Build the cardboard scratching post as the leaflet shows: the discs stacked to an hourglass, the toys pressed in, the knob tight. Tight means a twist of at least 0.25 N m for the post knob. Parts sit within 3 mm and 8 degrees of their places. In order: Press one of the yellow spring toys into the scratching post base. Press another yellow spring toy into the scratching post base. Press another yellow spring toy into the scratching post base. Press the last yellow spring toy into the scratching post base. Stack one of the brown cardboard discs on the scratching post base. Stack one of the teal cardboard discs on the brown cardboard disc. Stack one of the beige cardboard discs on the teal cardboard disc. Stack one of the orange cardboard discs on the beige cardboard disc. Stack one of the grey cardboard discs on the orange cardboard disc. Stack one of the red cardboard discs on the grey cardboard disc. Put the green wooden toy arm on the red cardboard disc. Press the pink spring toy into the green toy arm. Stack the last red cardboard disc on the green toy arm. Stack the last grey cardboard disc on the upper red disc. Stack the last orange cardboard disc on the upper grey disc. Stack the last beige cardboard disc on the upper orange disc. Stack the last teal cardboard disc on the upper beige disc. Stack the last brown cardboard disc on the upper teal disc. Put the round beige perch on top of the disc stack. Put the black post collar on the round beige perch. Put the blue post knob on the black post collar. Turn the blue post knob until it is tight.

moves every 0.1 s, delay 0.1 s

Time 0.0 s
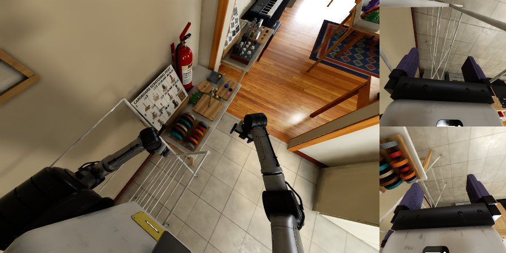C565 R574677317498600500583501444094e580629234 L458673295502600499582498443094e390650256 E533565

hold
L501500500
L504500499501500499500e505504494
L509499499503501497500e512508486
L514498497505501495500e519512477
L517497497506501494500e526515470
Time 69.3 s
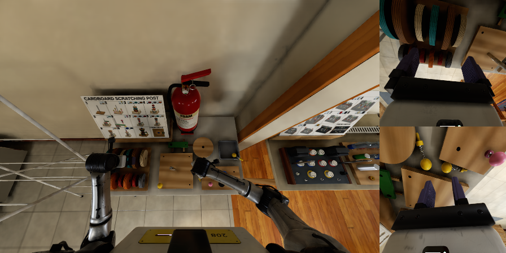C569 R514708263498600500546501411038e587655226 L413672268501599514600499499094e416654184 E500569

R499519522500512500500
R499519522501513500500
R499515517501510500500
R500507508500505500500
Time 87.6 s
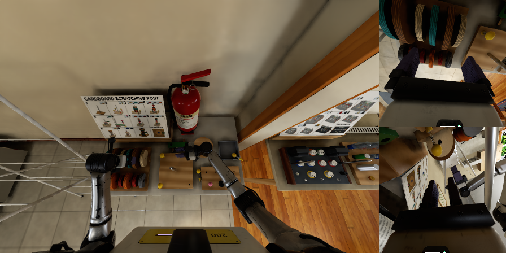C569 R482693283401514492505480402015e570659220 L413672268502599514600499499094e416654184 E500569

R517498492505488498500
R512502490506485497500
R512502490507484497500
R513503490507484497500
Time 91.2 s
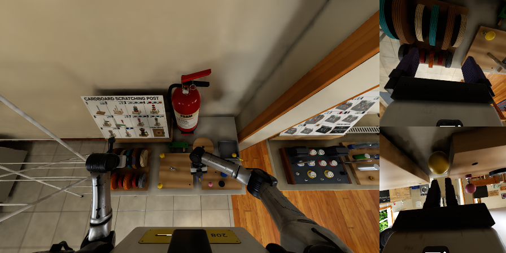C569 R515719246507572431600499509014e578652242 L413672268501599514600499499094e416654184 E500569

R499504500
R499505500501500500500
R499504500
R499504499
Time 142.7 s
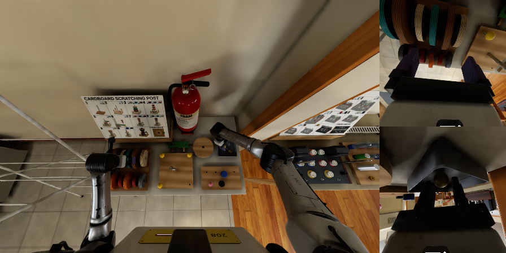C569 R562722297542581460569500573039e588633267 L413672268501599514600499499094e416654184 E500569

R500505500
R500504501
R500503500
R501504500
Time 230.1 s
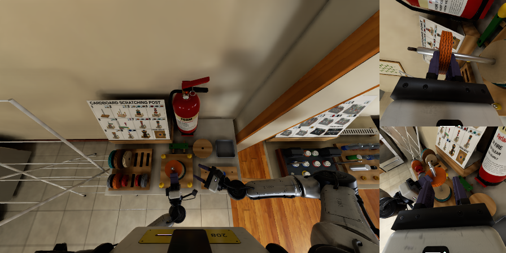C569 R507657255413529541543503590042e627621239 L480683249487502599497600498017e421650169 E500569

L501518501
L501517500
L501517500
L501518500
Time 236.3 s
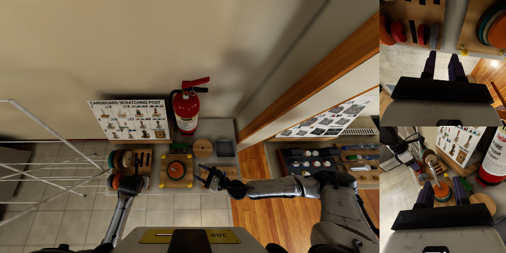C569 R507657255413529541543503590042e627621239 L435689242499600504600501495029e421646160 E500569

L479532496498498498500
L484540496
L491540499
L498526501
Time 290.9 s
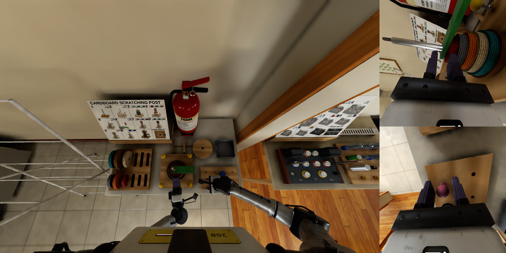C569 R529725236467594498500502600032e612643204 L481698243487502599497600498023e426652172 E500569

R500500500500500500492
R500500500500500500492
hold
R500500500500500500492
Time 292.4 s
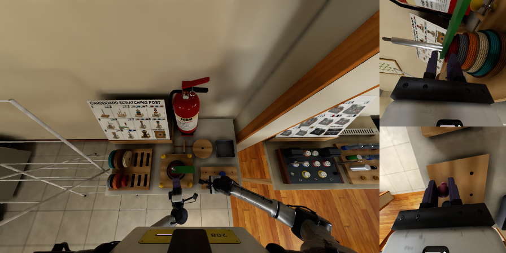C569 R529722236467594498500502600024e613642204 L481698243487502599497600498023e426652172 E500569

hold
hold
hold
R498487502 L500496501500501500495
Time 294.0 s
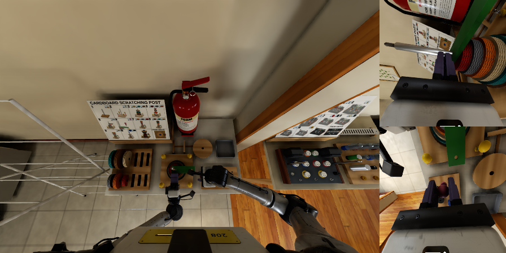C569 R510689250467594498500502600024e604647217 L479692250497502600498600498000e418651174 E500569

R475495518e472511514 L499501507500502499500
R476504517
R479511514
R488509508
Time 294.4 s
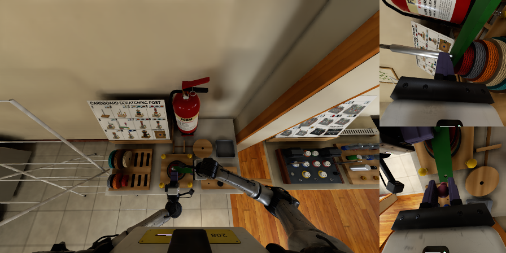C569 R501690256467594498500502600024e593651223 L478693252498502600498600498000e417651176 E500569

R496503503
hold
hold
hold
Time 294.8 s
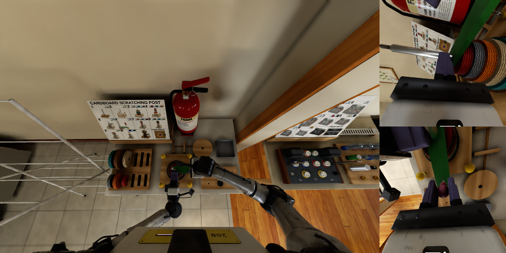C569 R500691257467594498500502600024e592652223 L479693252498502600498600498000e417651176 E500569

hold
L500502500
L500504501
L500505501
L500504500
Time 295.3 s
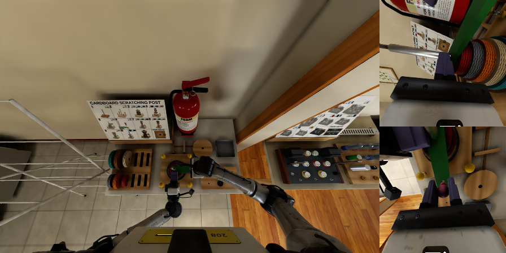C569 R500691257467594498500502600024e592652223 L479694252498502600498600498000e418652176 E500569

L500504500
L500503500
L500503500
L500503500
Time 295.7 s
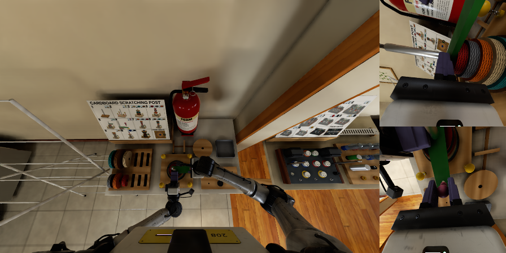C569 R500691257467594498500502600024e592652223 L478696252498502600498600498000e418652177 E500569

L500503500
L500503500
L500500500
hold
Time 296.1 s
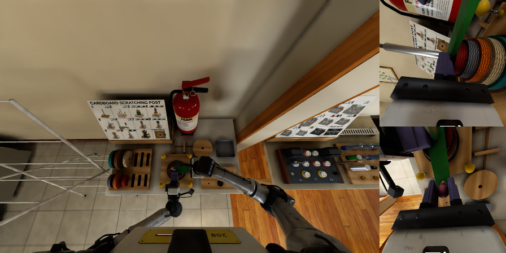C569 R500691257467594498500502600024e592652223 L479696252498502600498600498000e418652177 E500569

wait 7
L500501500
hold
hold
hold
hold
hold
L500502500
hold
L500503500
L500504500
hold
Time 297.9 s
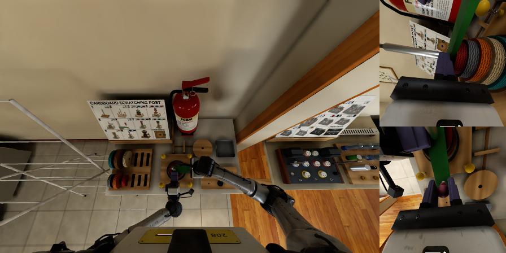C569 R500691257467594498500502600024e592652223 L478696252498501600498600499000e418652177 E500569

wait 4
R500500500
hold
R499501499
R499502499
R500502499
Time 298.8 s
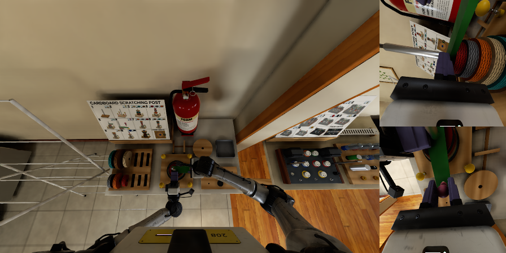C569 R500691257467594498500502600024e592652223 L479696252498501600498600499000e418652177 E500569

R500502500
hold
R500501500
R501501500
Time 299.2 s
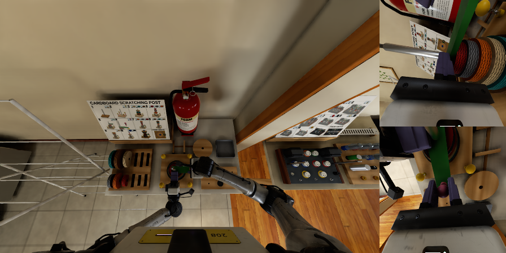C569 R500692257467594498500502600024e591652223 L479696252498501600498600499000e418652177 E500569

R501502500
R500502500
hold
R500501500
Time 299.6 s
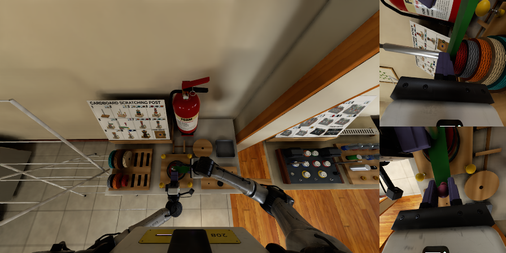C569 R500693257467594498500502600024e591652223 L479696252498501600498600499000e418652177 E500569

R500502500
R500502500
R500502500
hold
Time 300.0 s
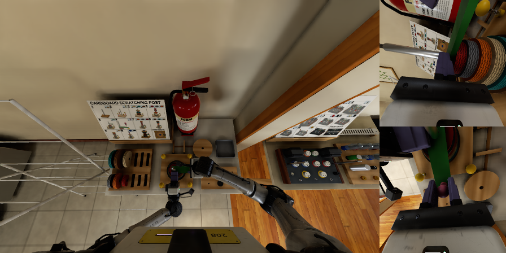C569 R500694257467594498500502600024e591652223 L479696252498501600498600499000e419652177 E500569

R500501500
R500502500
hold
R499501500
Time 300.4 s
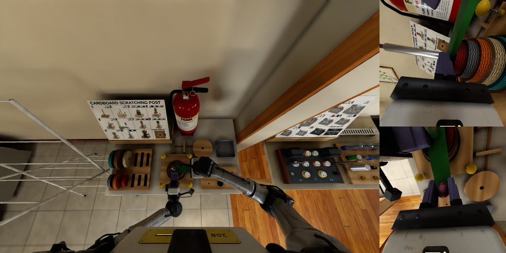C569 R500694257467594498500502600024e591652223 L479696252498501600498600499000e419652177 E500569

R499502500
hold
R500502500
R499503499
R499503499
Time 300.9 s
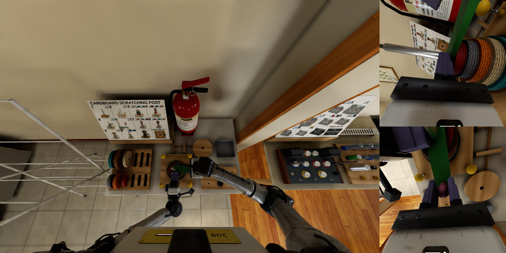C569 R500695257467594498500502600024e591652222 L479696252498501600498600499000e419652177 E500569

R500500500 L500500500500500500500
R499500499
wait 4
L500501500
L500502500
R500500499 L500503500
hold
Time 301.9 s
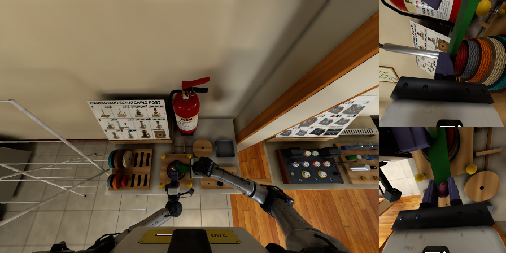C569 R500694257467594498500502600024e591652222 L478696252498501600498600499000e419652177 E500569

L500504500
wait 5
R500499500
hold
hold
hold
R501499500
hold
R500500500500500500500 L500500500500500500500
hold
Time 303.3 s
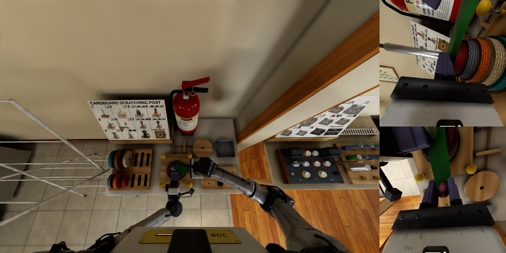C569 R500694257467594499500501600024e592652222 L479696252498500600497600500000e419652177 E500569

hold
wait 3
R501500500499500500518
hold
hold
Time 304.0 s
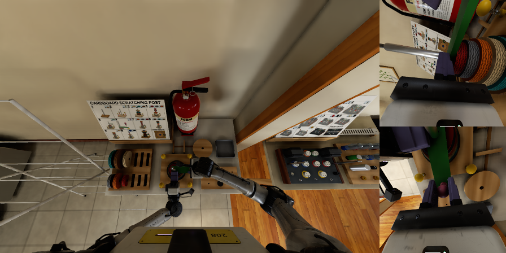C569 R500694257467594498500502600024e592652222 L479696252498500600498600500000e419652177 E500569

hold
hold
hold
hold
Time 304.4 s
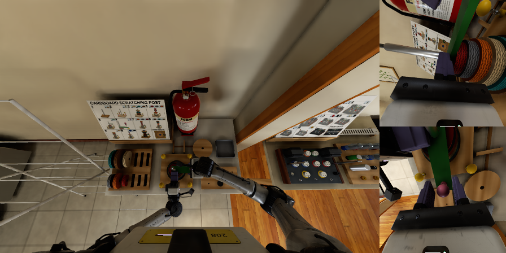C569 R500694257467594498500502600042e592652222 L479696252498500600498600500000e419652177 E500569

R501495499
R503490499
R505485500
R507482500500500501500
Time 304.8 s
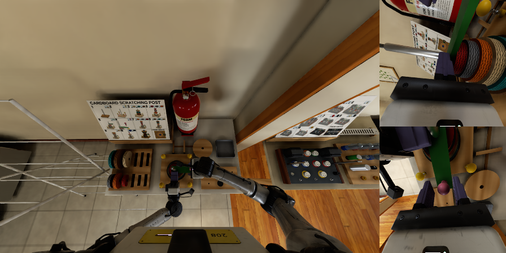C569 R501691256467594498500502600042e593651223 L479696252498500600498600500000e419652177 E500569

R507481499502503506500
R507481498503506512500
R506482496503507515500
R506482496503507516500
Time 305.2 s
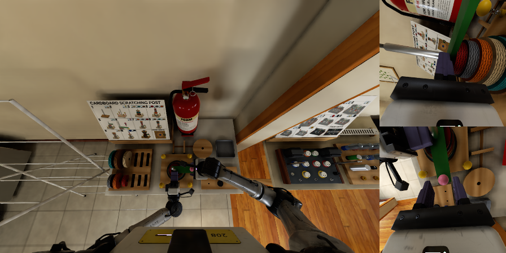C569 R504683256456590503506500600042e601649218 L478696252498500600497600500000e419652177 E500569

R505482496504508516500
R505482495504508516500
R503482494504507515500
R503482494504507515500
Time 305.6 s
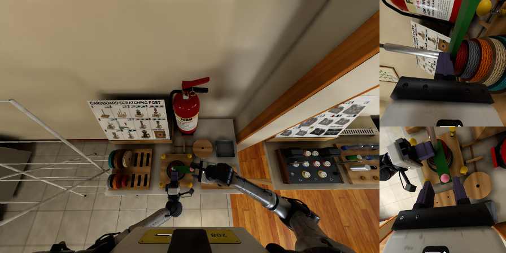C569 R506674254437577513517497598042e610645207 L478696252498500600497600500000e419652177 E500569

R502483494504507516500
R502485494504507516500
R501485495504508515500
R500485496503508515500
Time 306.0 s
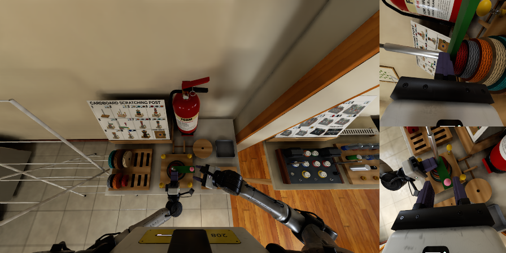C569 R507667252424560524528497596042e615641197 L478696252498500600497600500000e419652177 E500569

R499485498503507516500
R499486500504507516500
R498487502504507515500
R497489502503507514500
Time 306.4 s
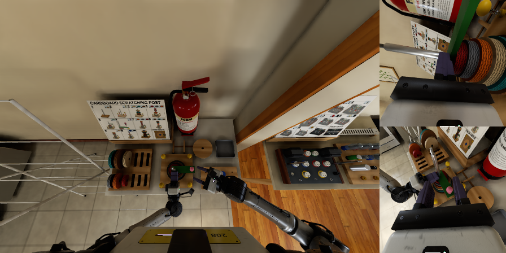C569 R506660252415540536539500592042e616639189 L478696252498500600497600500000e419652177 E500569

R498493502502505509500
hold
hold
hold
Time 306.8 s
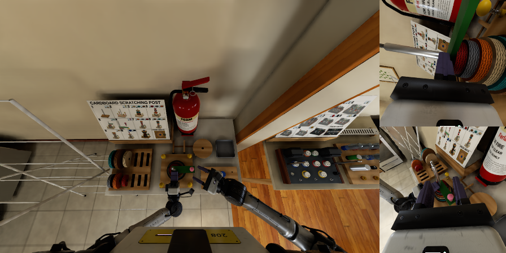C569 R506657253414530542544502590042e616639187 L478696252498500600497600500000e419652177 E500569

hold
L500499500
L500497500
L500496500
L500496499
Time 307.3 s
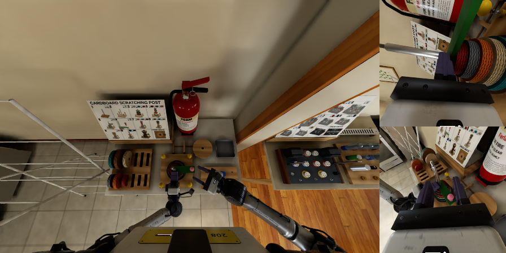C569 R506657253414530542544502590042e616639187 L479695252498500600498600500000e418652177 E500569

L500494498
L500493496
L500495491
L500498486
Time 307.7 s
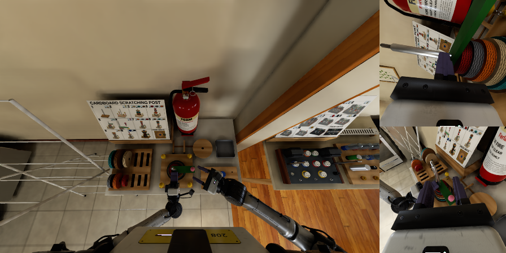C569 R506657253414530541544502590042e616639187 L478693251498500600498600500000e417651175 E500569

L500499483
L501499485
L501500491
L500500497
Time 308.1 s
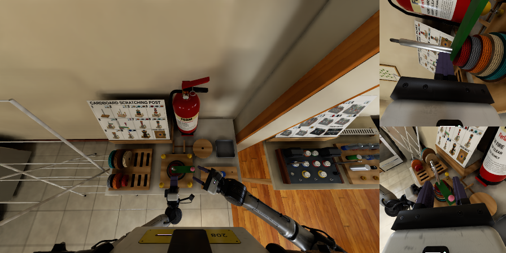C569 R506657253414530541544502590042e616639187 L479692244498500600498600500000e417650172 E500569

hold
hold
hold
L496496495496496497528
L491493490493493493500
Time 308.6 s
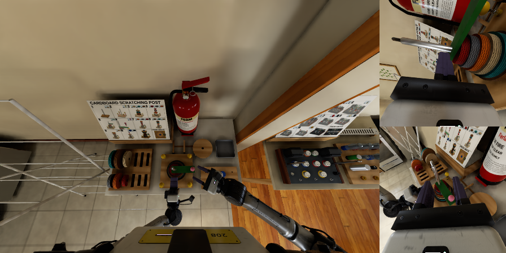C569 R506657253414530541544502590042e616639187 L478692244497500600498600500000e417649171 E500569

L488493490491491490500
L487494494490490490500
L486495498489489490500
L485496498489489490500
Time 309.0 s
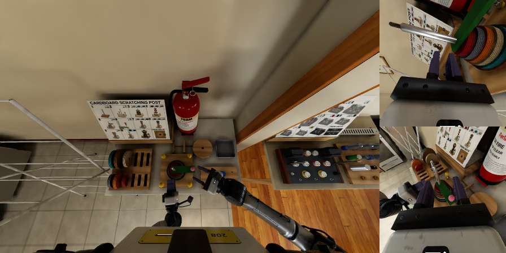C569 R506657253414530541544502590042e616639187 L474689241485516598513598486025e416646163 E500569

L484496497489489489500
L484496498489490490500
L484497499489490490500
L483497499489489490500
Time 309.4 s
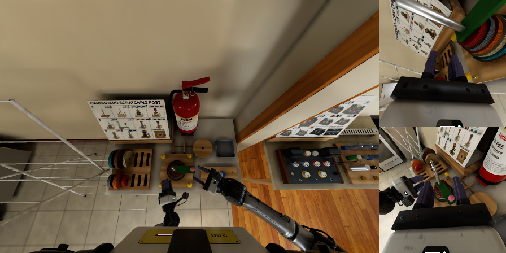C569 R506657253414530541544502590042e616639187 L467687240474535590531591474028e416642157 E500569

L482497499489489489500
L480497500490489490500
L479497500490489490500
L480497500489489490500
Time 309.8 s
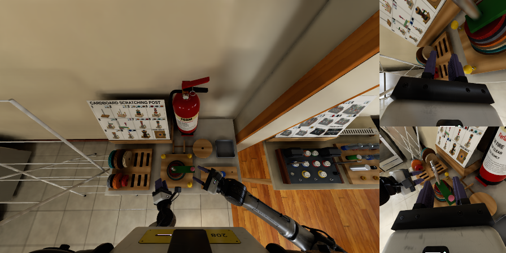C569 R506657253414530541544502590042e616639187 L459685240467553578549580467028e415639153 E500569

L480498500489489490500
L480498501489489490500
L480499500489490490500
L479499500489490490500
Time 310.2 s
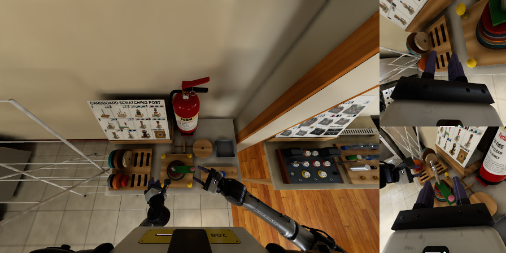C569 R506657253414530541544502590042e616639187 L450684240465570562567565464028e413638152 E500569

L478499500489489490500e490499505
L478499501489489490500
L479499501490489490500
L479499501490489489500
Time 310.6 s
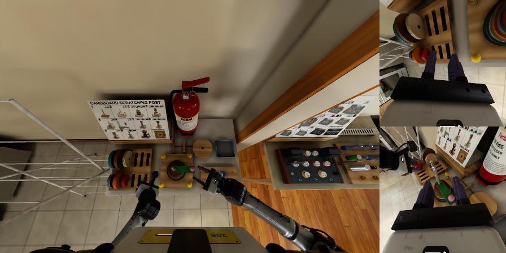C569 R506657253414530541544502590042e616639187 L440684241469584545581548466028e409638154 E500569

L478500500489489489500
L477501501489490490500
L478501501489490490500
L478501500489489490500
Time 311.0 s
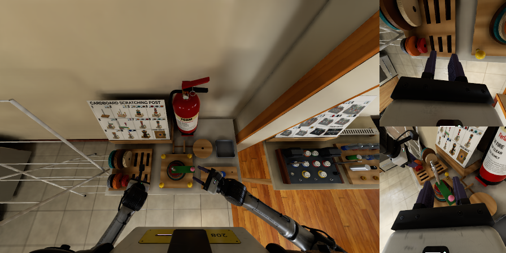C569 R506657253414530541544502590042e616639187 L429684241479595524593527475028e404637157 E500569

L478502500489489490500
L478503500489489490500
L477504500489490490500
L476505499489490490500
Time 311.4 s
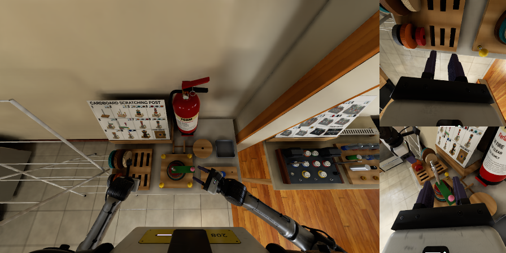C569 R506657253414530541544502590042e616639187 L421685242489599508598512486028e401638161 E500569

L474506499490490490500
L472508500492492492500
L468514500495496496500
L466520501
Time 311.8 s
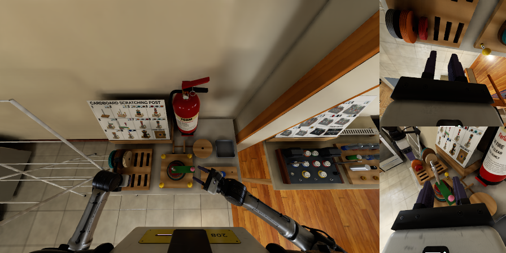C569 R506657253414530541544502590042e616639187 L409688242502600494600498498028e396637164 E500569

L469528499
L475534498
L484540498
L492539500
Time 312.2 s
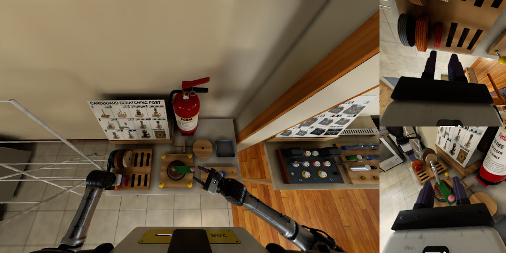C569 R506657253414530541544502590042e616639187 L397701241503600493600497498028e395637166 E500569

L498525501
hold
L500500500
hold
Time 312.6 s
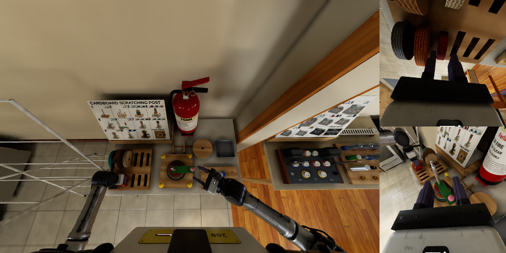C569 R506657253414530542544502590042e616639187 L396710241502600493600497498028e396638167 E500569

hold
L499505500500499499500
L497510500
L497513500500499500500
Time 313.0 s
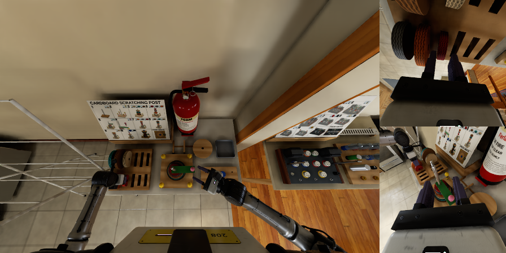C569 R506657253414530541544502590042e616639187 L395711241503600493600497499028e397639168 E500569

L499514499
L500515499
L500514499
L500509499
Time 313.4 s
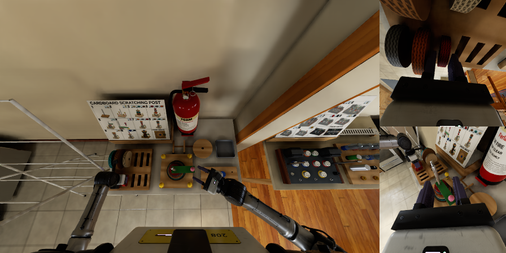C569 R506657253414530542544502590042e616639187 L395718241503600493600497499028e398641169 E500569

hold
L500500500
hold
L500500500500500500495
L500500500
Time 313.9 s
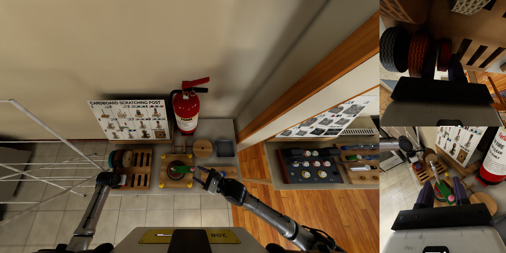C569 R506657253414530541544502590042e616639187 L395719241503600493600497499028e398641169 E500569

L500500500500500500495
hold
hold
hold
L500500500500500500495
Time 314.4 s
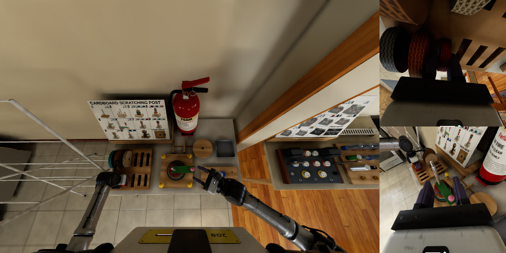C569 R506657253414530541544502590042e616639187 L395719241503600493600497499023e398641169 E500569

hold
L500500500500500500495
hold
L499500500500500500495
L499500500500500500504
hold
